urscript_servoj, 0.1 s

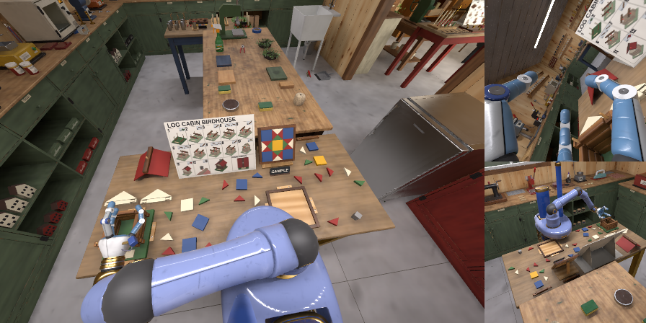R joints -99 67 -5 79 -86 96 -35, 259 534 202, 99 0 14, 14 -1 -99, 81, tips 0 -56 147, 38 21 147, -40 23 147. Torso joints 595. Base. Head -8 55. Camera 12 142 769, 57 -8 -82, -14 -99 0
servoj([-1.7264, 1.1666, -0.0952, 1.3847, -1.5080, 1.6786, -0.6096])
rq_move(110)
set_thumb([0.000, -0.056, 0.147])
set_index([0.038, 0.021, 0.147])
set_middle([-0.040, 0.023, 0.147])
set_torso([0.595])
set_base([0.000, 0.000, 0.0000])
set_head([-0.1401, 0.9605])

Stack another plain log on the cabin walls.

servoj([-1.7275, 1.1697, -0.0950, 1.3793, -1.5078, 1.6801, -0.6130])
rq_move(147)
set_thumb([0.000, -0.046, 0.147])
set_index([0.027, 0.015, 0.147])
set_middle([-0.030, 0.017, 0.147])
set_base([0.027, -0.022, -0.0017])
set_head([-0.1412, 0.9597])
